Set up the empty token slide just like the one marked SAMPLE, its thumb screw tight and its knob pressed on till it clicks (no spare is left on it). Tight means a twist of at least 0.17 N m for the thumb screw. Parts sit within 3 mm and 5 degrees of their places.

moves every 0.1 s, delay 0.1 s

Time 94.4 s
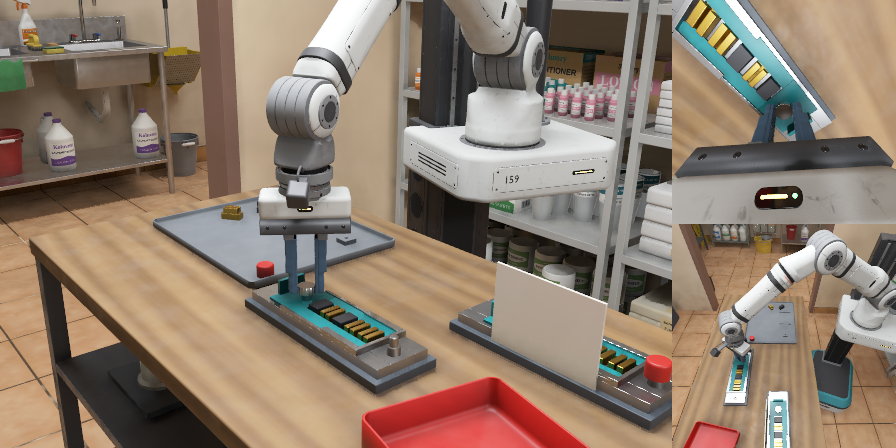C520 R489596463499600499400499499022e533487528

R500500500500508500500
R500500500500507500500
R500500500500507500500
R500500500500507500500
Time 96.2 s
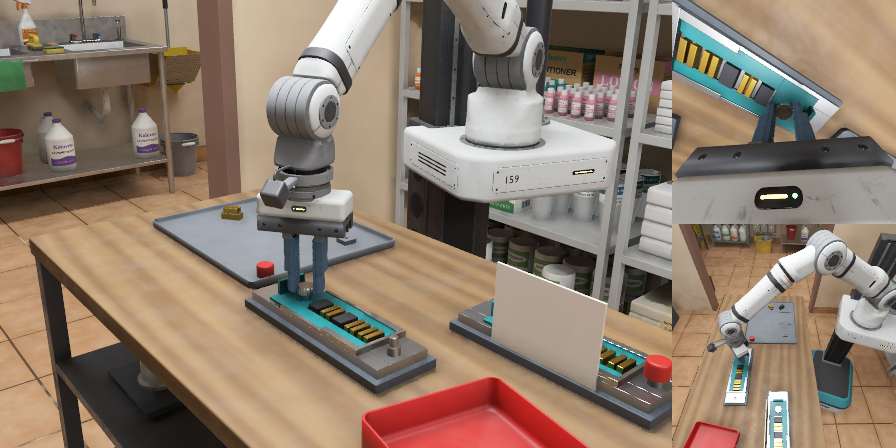C520 R489596463499600499404499528022e533487528

hold
R500500500500501500514
R500500500500501500508
hold
hold
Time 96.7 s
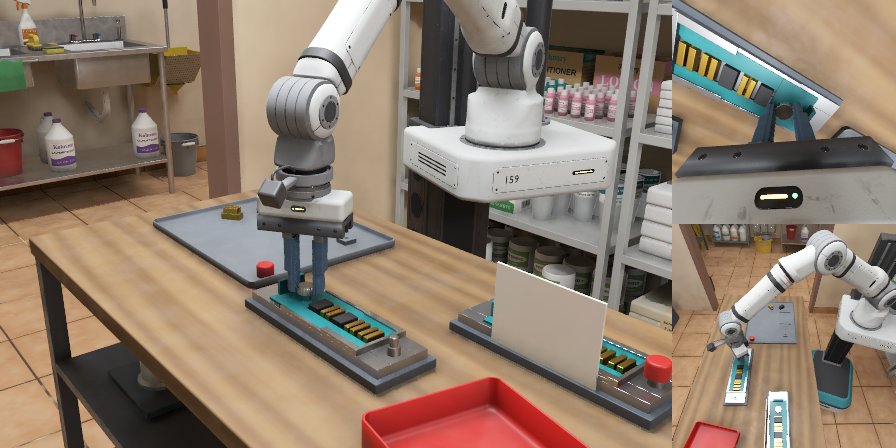C520 R489596463499600499404499529029e533487528

hold
hold
R500489502500499500500
R497480506500495500507
R489479522500482500500
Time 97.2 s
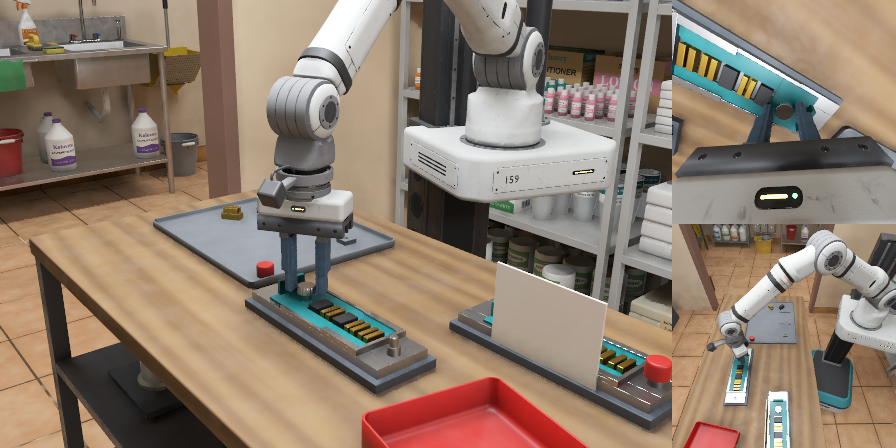C520 R489593463499600499404499528030e533485529

R480488540500468500500
R473495554500457500500
R470498559500453500500
R472500557501454500500
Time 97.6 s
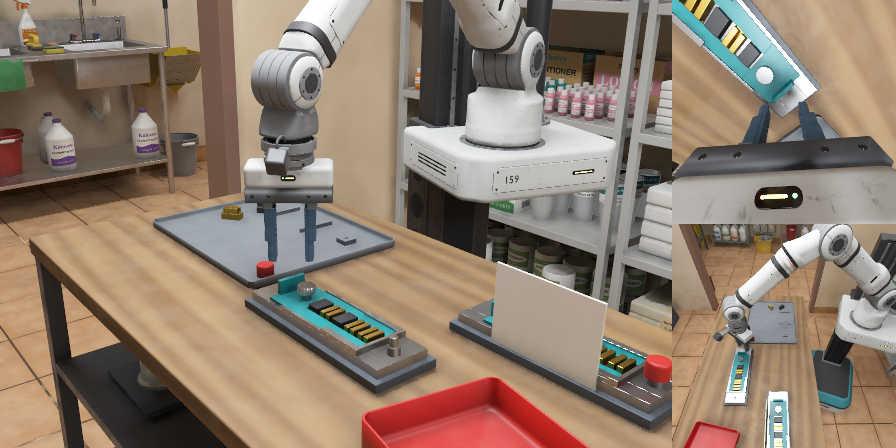C520 R482589476499600499400499491037e531478536

R476503549501460500500
R485509532501473500500
R492514516500486500500
R497512505500495500500
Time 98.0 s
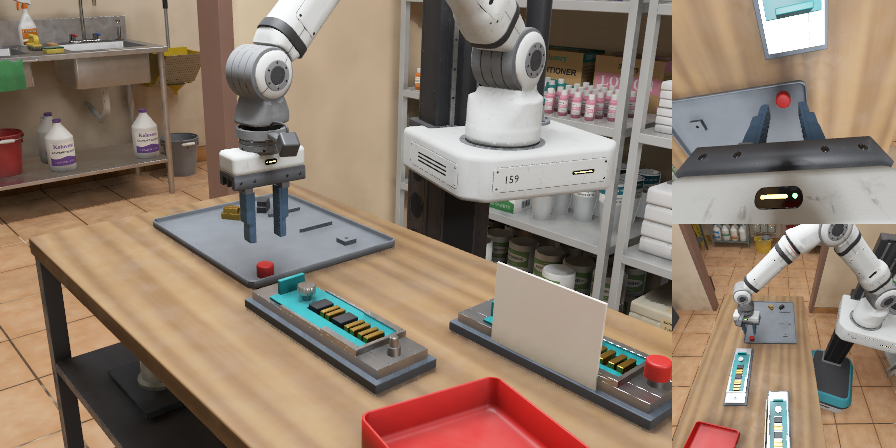C520 R472590495500600499419499442037e525474546

hold
R501500500
hold
hold
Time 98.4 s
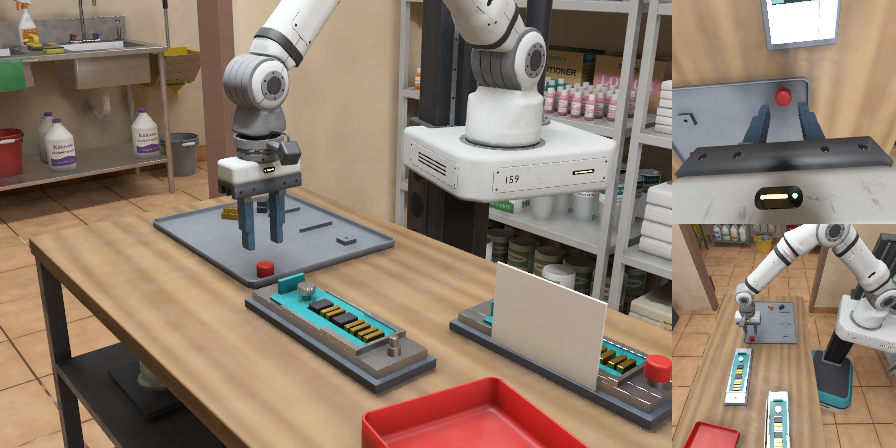C520 R472593496500600499422499438037e524475546

hold
R500506500
R501513499
R501518499
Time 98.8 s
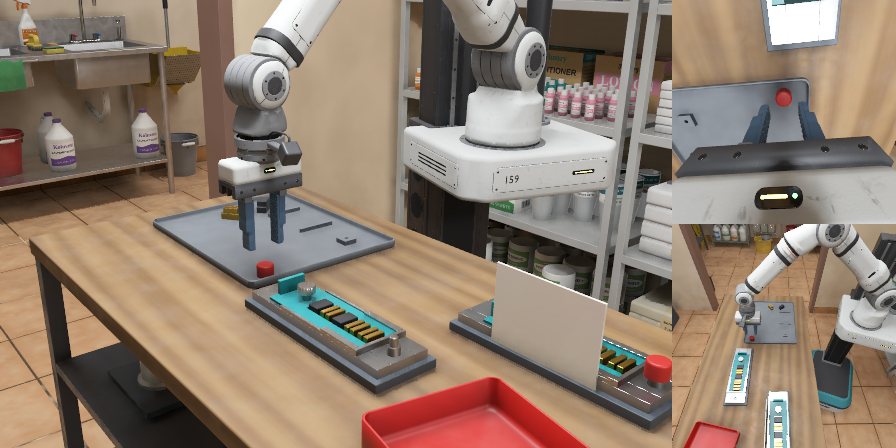C520 R472595496500600499422499438037e524476545

R501518499
R500515500
R500512500
R500507500
